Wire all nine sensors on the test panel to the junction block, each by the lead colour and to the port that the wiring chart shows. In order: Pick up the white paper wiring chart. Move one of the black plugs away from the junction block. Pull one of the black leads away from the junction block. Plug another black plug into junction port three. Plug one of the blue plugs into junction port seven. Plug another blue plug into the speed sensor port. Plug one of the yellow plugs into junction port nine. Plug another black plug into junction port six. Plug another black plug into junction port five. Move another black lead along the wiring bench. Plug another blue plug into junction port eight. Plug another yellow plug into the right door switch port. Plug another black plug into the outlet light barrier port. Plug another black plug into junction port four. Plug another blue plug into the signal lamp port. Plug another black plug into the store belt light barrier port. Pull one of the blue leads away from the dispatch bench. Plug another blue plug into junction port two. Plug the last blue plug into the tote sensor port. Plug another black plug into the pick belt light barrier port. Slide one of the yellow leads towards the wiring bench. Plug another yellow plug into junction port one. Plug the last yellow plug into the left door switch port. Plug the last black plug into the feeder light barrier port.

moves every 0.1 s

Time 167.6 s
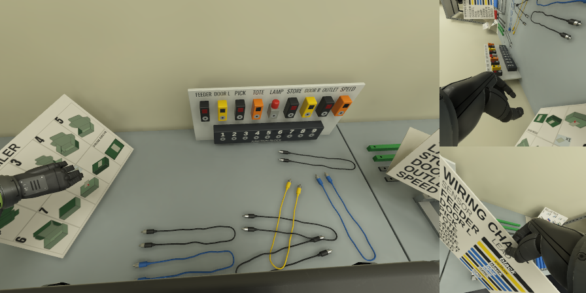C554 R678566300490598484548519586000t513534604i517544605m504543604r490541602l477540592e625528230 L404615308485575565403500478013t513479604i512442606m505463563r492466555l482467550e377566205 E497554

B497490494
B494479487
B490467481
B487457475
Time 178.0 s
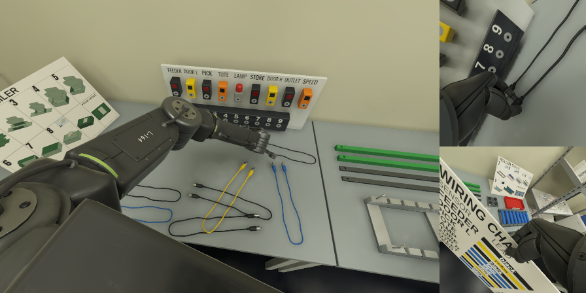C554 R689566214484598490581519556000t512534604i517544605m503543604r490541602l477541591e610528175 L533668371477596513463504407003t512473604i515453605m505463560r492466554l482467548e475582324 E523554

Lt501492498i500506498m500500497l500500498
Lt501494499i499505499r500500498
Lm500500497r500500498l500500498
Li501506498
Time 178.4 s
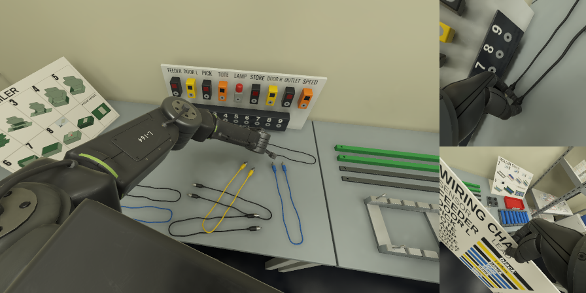C554 R689566214484598490581519556000t512534604i517544605m503543604r490541602l477541591e610528175 L533668371477596513463504407003t512473604i513451606m505463557r492466551l482467546e475582324 E523554

Li501507497m500500498r500499498l500499499
hold
hold
L498489499
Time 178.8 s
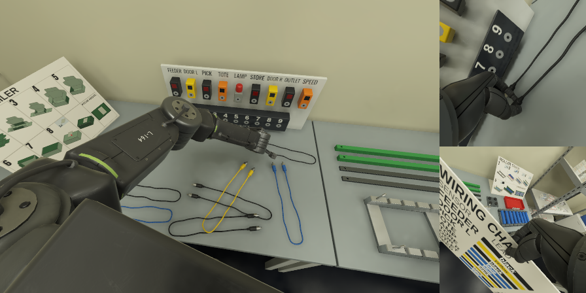C554 R689566214484598490581519556000t512534604i517544605m503543604r490541602l477541591e610528175 L533668371477596513463504407003t512474605i513452605m505463556r492466550l482466545e475582324 E523554

L498478499
L498470499
L498470499t502493498r500499500e493480510
L498479499t502491498i501508498r500499499l500500499
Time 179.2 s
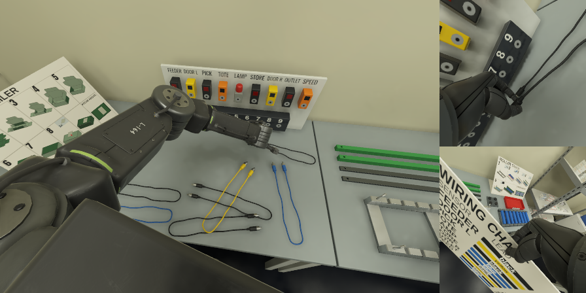C554 R689565214484598490581519556000t512534604i517544605m503543604r490541602l477541591e610528175 L533659371477596514463504407003t513474605i513452605m505463556r492465549l482466545e472577327 E523554

Lt502490497i502509497m500499498
Lt501494498i501506498
Lm500500499
Lm500501501
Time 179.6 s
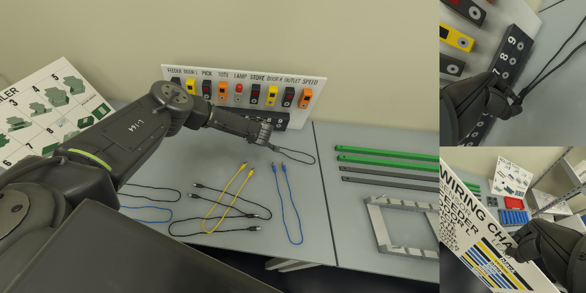C554 R689566214484598490581519556000t512534604i517544605m503543604r490541602l477541591e610528175 L533657371477596513463504407004t513474604i514452605m505462554r492465549l482466544e471575328 E523554

Rt500529483i498479488r501495498
hold
hold
L499500500
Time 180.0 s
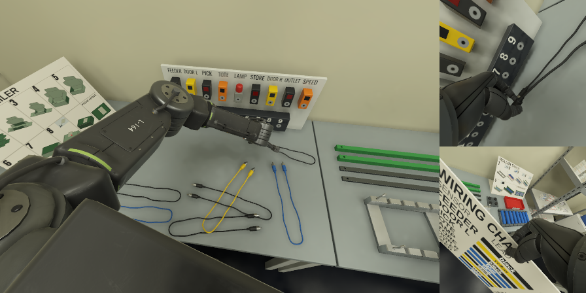C554 R689566214484598490581519556000t512534604i518544605m503543604r490541603l477541591e610528175 L533657371477596513463504407004t513474604i513452605m505463555r492465549l482466544e471575328 E523554

L500500500
hold
L499499499
hold
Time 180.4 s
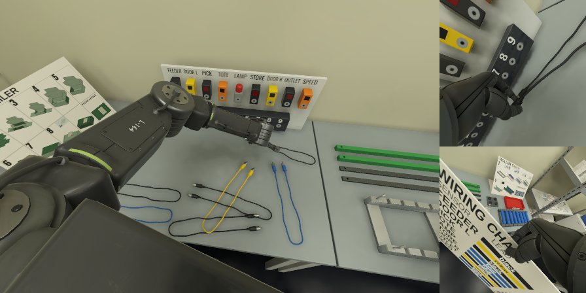C554 R689566214484598490581519556000t512534604i518544605m503543604r490541603l477541591e610528175 L533658371477596513463504407004t513474604i513452605m505463555r492465549l482466544e471575328 E523554

hold
hold
L487498500
L474497501
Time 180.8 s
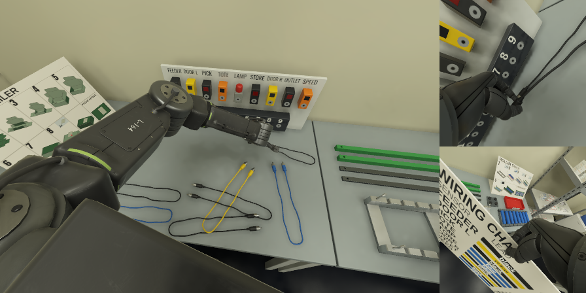C554 R689566214484598490581519556000t512534604i518544605m503543604r490541603l477541591e610528175 L531657371477596513463504407004t513474604i513452605m505463555r492465549l482466544e471575328 E523554

L456496502500501500500
L443496502e452486510
L435496503499502500500t500492498i501507498
L432496503t500490497i501508497m500499499
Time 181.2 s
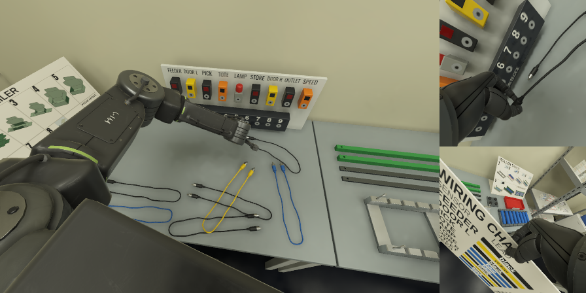C554 R689565214484598490581519556000t512534604i518544605m503543604r490541603l477541591e610528174 L513656373477596514462504408003t512474604i513452605m505463555r492465549l482466544e455571332 E523554

L431496503498502500500t500489497i501509497r499499499l500499499
L431497503t501488496i502511496m500499498e443487495
L431497503499502500500t501487496i502512496e444487491
L431498502t502486496i502513495r500500499e447487488
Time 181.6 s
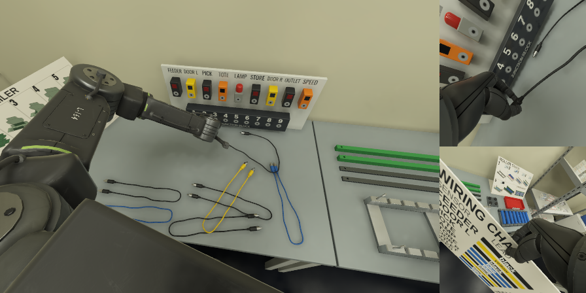C554 R689566214484598490581519556000t512534604i518544605m503543604r490541603l477541591e611528175 L490655374478597513459503409003t512473604i513452605m506462553r491464548l481465543e435567331 E523554

L431499503499501500500t502489497i502511496e450489485
L431499503499501500500t502490497i502510496e449493480
L431500503499502500500t501494498i501505498e449496475
L431500503t501493498i501506498m500501501r500500501e453496474
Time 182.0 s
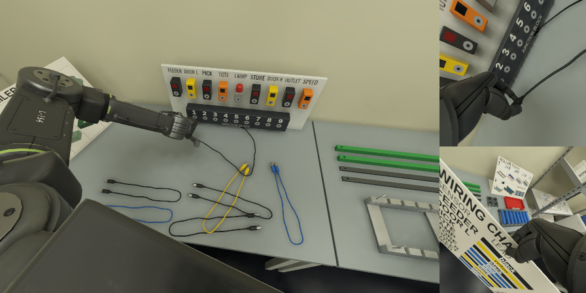C554 R689566214484598490581519556000t512534604i518544605m503543604r490541603l477541591e611528175 L470655375478597513458502409004t512473604i514452605m506462553r491464547l481465543e417564324 E523554

L431500503499502500500t501492498i501508498e458492474
L431501503t501490497i501509497e464492475
L431502503499501500500t501489497i501511496m500500499r500500499
Ri497480489r501494497l501499500 L431502503500501500500t501488496i502512495m500499499
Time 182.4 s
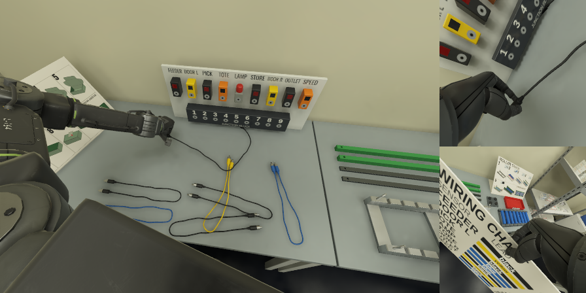C554 R690566214484598490581519556000t512534604i518544605m503543604r490541603l477541591e611528175 L445656377478597512456501410003t512473604i513452605m506463553r491464548l481465543e404562316 E523554

L431503503500502500500t501486496i502513495
L431503503t502486496
L431504503499502500500
L431504503
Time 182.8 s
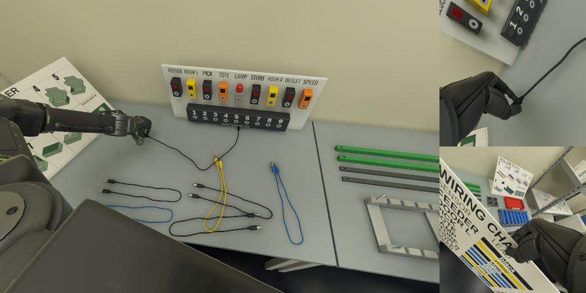C554 R690566214484598490581519556000t512534604i518544605m503543604r489541602l478541591e611528175 L422657378479597512454501411003t512473604i513452605m506462553r491464547l481465543e396560308 E523554

L431504503
L433505503500501500500
L441508502
L452512502500502501500
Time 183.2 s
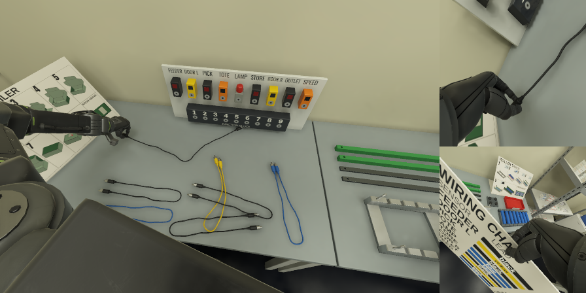C554 R690566214484598490581519556000t512534604i518544605m503543604r489541602l478541591e611528175 L400659380479597512453501412003t512473604i513452605m506462553r491464547l481465543e394561306 E523554

L467516501
L480518500
L490519499
L495518499
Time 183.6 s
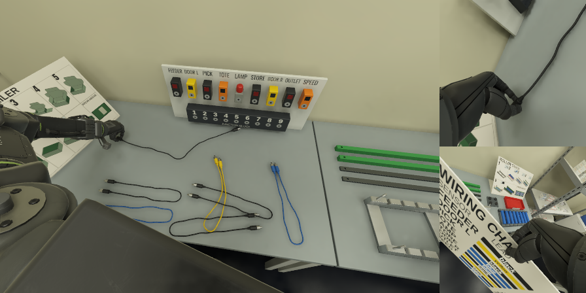C554 R690566214484598490581519556000t512534604i518544605m503543604r489541602l478541591e611528175 L393665380478597512452500412003t512473604i513452605m506462553r491464547l481465543e396567307 E523554

L497513499t501491497i501509497l500500499
Lt501495498i501506498l501500500
Lm500501501r500500501
Rt501529484l499499500 Li501506498m500501502l501501501
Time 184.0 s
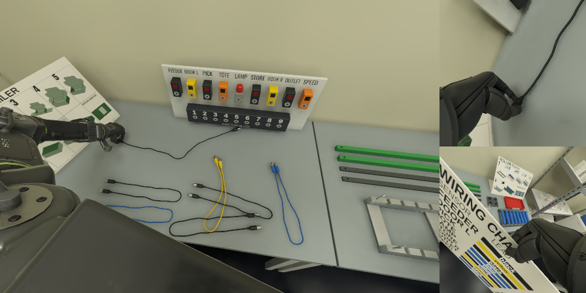C554 R690566214484598490581519556000t512534604i518544605m503543604r489541602l478541591e611528175 L393668380478597512452500412004t512474604i513452605m506463553r491464548l482465543e398570307 E523554

Lr500500502l500501501
hold
hold
hold
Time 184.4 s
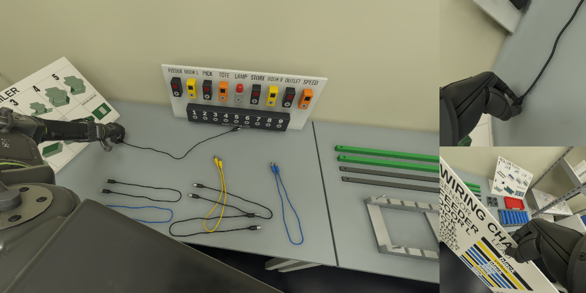C554 R690566214484598490581519556000t513534604i519544605m503543604r489541602l477540592e611528175 L393668380478597512452500412004t512474604i513452605m506463555r491464549l482466544e398570307 E523554

L500500500
hold
hold
Rl501501500 L500499500
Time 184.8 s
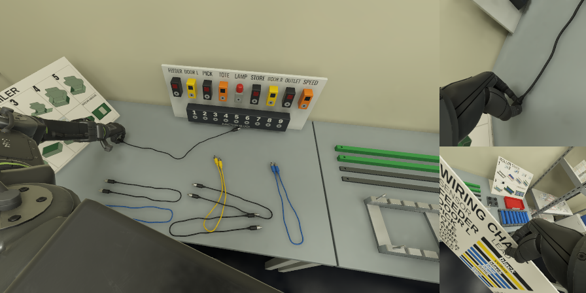C554 R690566214484598490581519556000t513534604i519544605m503543604r490541602l477540592e611528175 L393668380478597512452500412004t512474604i513452605m506463555r491464549l482466544e398570307 E523554

L500499500500500499500
hold
L499500499
Lt500497499i500503499
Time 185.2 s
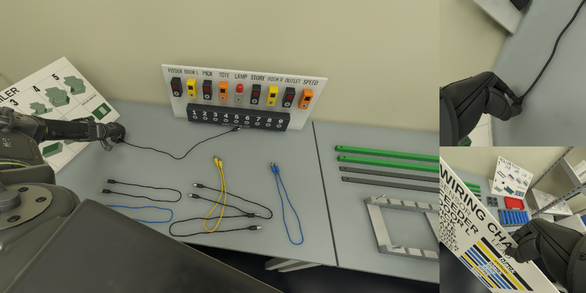C554 R690566214484598490581519556000t513534604i519544605m503543604r489541602l478541592e611528175 L394668380479597512452500412004t512474604i513452605m506463555r491464549l482466544e398570307 E523554

Lt500501500i500501500
Li500499500
Lt500501500i500498500
Lt500502500i500498500
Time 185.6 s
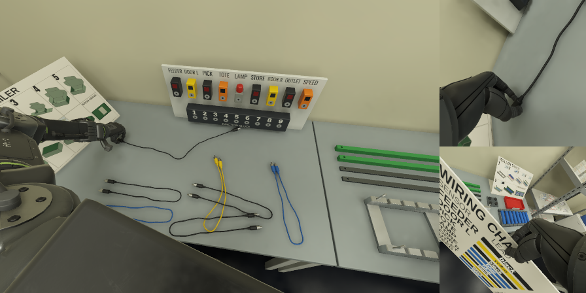C554 R690566214484598490581519556000t513534604i519544605m503543604r489541602l478541592e611528175 L394668380479597512452500412006t512475604i513451606m506463555r491464549l482466544e398570307 E523554

Lt500503500i500497500
Lt500507500i499490500m500500502r500501502l500500501
Lt500505500m500499503r500501504l500500503
Lt500502500m500500504r500500503l500501502
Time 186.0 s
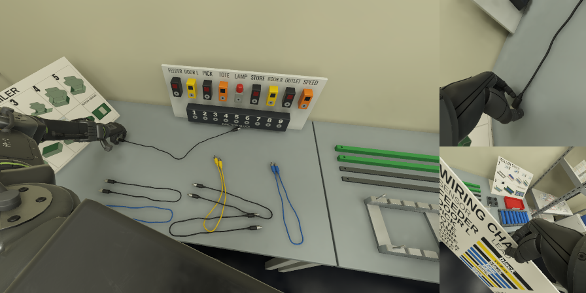C554 R690566214484598490581519556000t513534604i519544605m503543604r489541602l478541592e611528175 L393668380479597512452500412017t512481604i513441606m506463557r492465552l481466546e398570307 E523554

Lr500500503l500500501
L499495499l501501503
L499487499m500500502
L499477500r500500501l501501503
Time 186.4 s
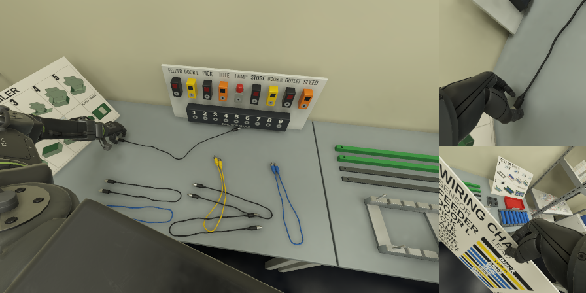C554 R690566214484598490581519556000t513534604i519544605m503543604r489541602l478541592e611528175 L393667380479597512452500412017t512481604i512440606m506463559r492465554l482467548e397569307 E523554

L499469500500500500500r500501501
L499467499m500500502l500500501
L499470498r500501501
L499478498
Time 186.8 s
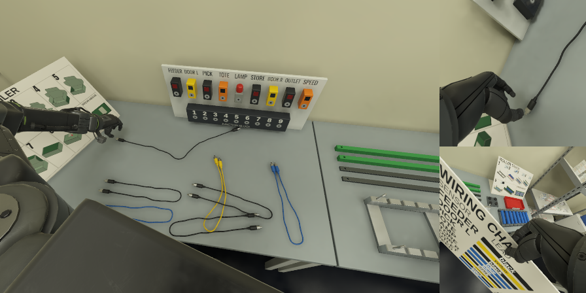C554 R690566214484598490581519556000t513534604i519544605m503543604r489541602l478541592e611528175 L394655380478597512452500412017t512481604i512440606m506463562r492466555l482467550e394559305 E523554

L499488499
hold
hold
hold
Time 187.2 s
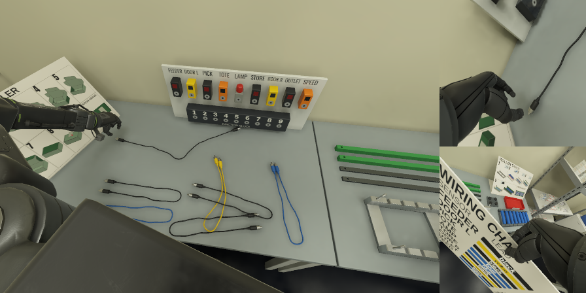C554 R690566214484598490581519556000t513534604i519544605m503543604r489541602l478541592e611528175 L394653380479597512452500412017t512481604i512440606m506463562r492466555l482467550e393556305 E523554

hold
hold
hold
Le498504496
hold
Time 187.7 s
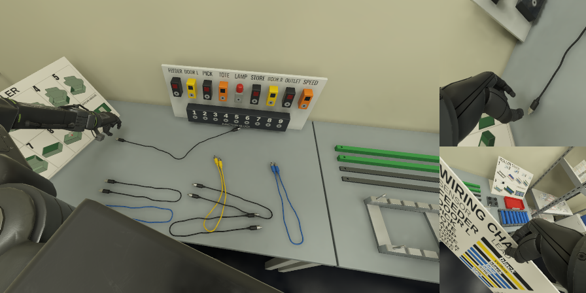C554 R690566214484598490581519556000t513534604i519544605m503543604r489541602l478541592e611528175 L394653380479597512452500412017t512481604i512440606m506463562r492466555l482467550e393557305 E523554

hold
Le497505494
hold
Rt500529484i497479488r501493497l500499500 L500497497501500499500t500501500i500502499
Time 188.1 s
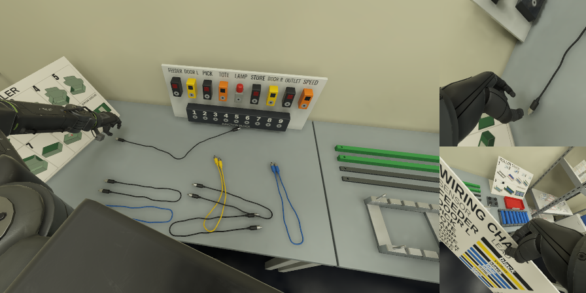C554 R690566214484598490581519556000t513534604i519544605m503543604r489541602l478541592e611528175 L394653380479597512452500412017t512481604i512440606m506463562r492466555l482467550e392558303 E523554

L502487492505500497500t501496500i501507499r500500499
L506475484509500495500t500498501i500502500r500499500
Rr502496498 L511460475515500492500t501496500i501504500r500500499
L516450468518500490500t500501500i500498500r500500501
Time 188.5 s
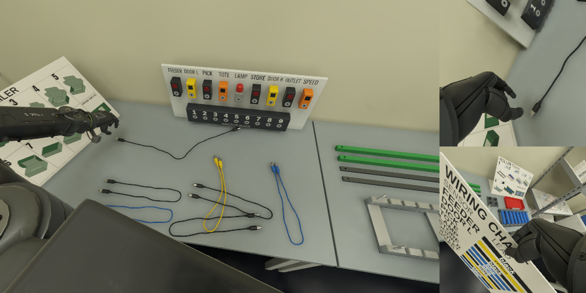C554 R690565214484598490581519556000t513534604i518544605m503543604r489540602l478540592e611528175 L395646376483597520452510413012t513478605i513444605m506463562r492466555l482467550e386556293 E523554

L519444462519500490500t500501500e472488429
Rr501494496l499501500e501499501 L523443459517500491500e480482434
L527448455513500493500e488475441
L530456453e493466452
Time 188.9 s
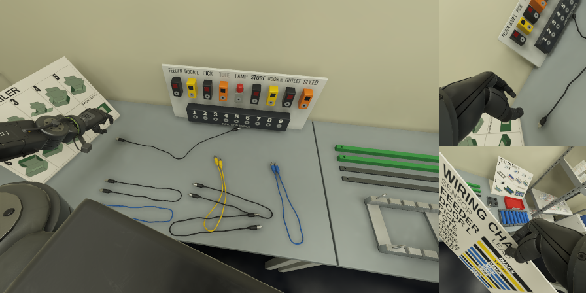C554 R690566214484598490581519556000t513534604i518544605m503543604r489540602l477541592e612528175 L403628364493592539455532417014t513479605i513442605m506463562r492466556l482467550e378550272 E523554

L533468449499501499500e500455471
L535481448491501504500e507444494
L535497450482501508500e515440521
L533510456477501511500
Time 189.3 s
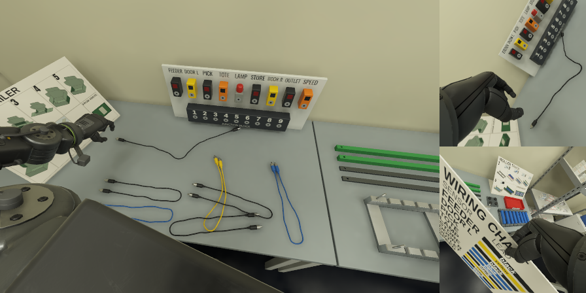C554 R690566214484598490581519556000t513534604i518544605m503543604r489540602l477541592e611528176 L414620347490593534454526415014t512479605i513442605m506463562r492466556l482467550e379533267 E523554

L526516465477501511500
L518516475482501509500
L509510486489500505500
L503505493
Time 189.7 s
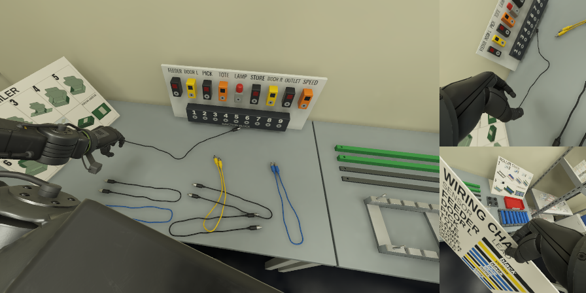C554 R690566214484598490581519556000t513534604i518544605m503543604r489540602l477541592e611528175 L420624337479597515452503412014t512479605i513442605m506463562r492466556l482467550e384524278 E523554

hold
hold
hold
hold
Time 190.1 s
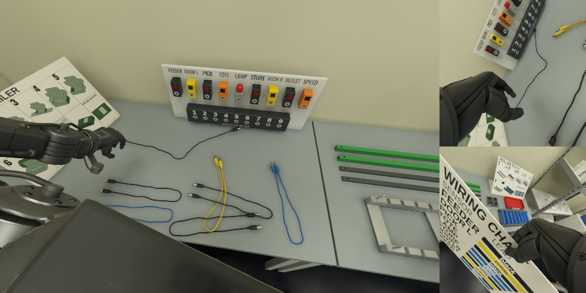C554 R690566214484598490581519556000t513534604i518544605m503543604r489540602l477541592e611528175 L421625336479597512452500412014t512479605i513442605m506463562r492466556l482467550e385523280 E523554

Rt499529483i498478487r501495498
hold
L498501500
hold
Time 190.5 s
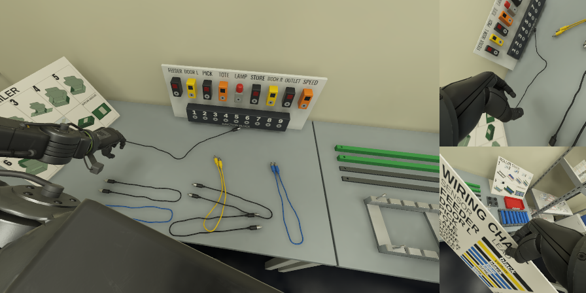C554 R690566214484598490581519556000t512534604i517544605m503543604r489540602l477541592e611528175 L421625336479597512452500412014t512479605i513442605m506463562r492466556l482467550e385523279 E523554

hold
hold
B501501498
B504507487
